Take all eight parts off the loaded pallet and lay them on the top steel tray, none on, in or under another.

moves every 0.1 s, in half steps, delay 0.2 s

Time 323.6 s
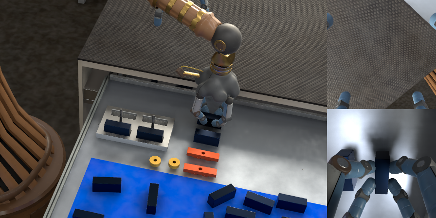C542 R555777545500600500583500556031t500476678i525503677m501526678r476498677e462681588 L520718606500600500468500405196t500610679i610500679m500390679r390500679e495619703

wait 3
R493496500
hold
hold
Rt500517490m489481489
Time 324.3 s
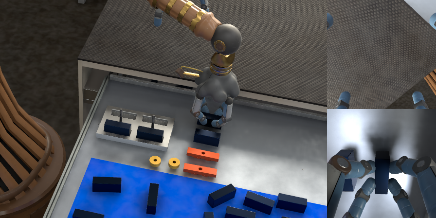C542 R555777545500600500582500557031t500476678i525503677m501526678r476498677e462681589 L520718606500600500468500405196t500610679i610500679m500390679r390500679e495619703

hold
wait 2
R494500499
R496502500
R496502500
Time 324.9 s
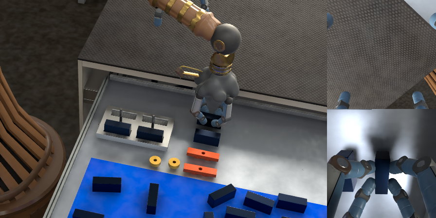C542 R555777546500600500582500557031t500476678i525503677m501526677r476498677e462681589 L520718606500600500468500405196t500610679i610500679m500390679r390500679e495619703

R497500498
R496500500
R496500500
R496500500
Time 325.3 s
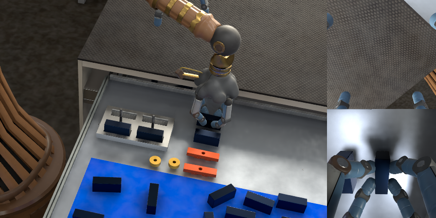C542 R555778545500600500583500557031t500476678i525503677m501526677r476498677e462681588 L520718606500600500468500405196t500610679i610500679m500390679r390500679e495619703

R494500499
R494502499
R496502500e502500473
R496496500e501506479
